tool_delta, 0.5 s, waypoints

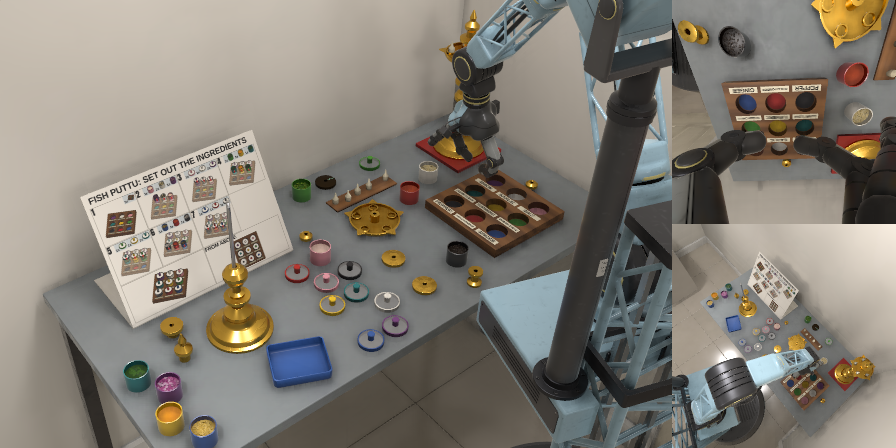R 331 1112 1605, 9 99 6, -53 0 85, 32, tips 0 -34 160, 30 122 159, 0 22 158, -30 123 159. Base. Camera 1284, 0 63 78, 100 0 0

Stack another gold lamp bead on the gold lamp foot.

R387509571501507509487t500510495i500495504m500494497r500496503 B500500500
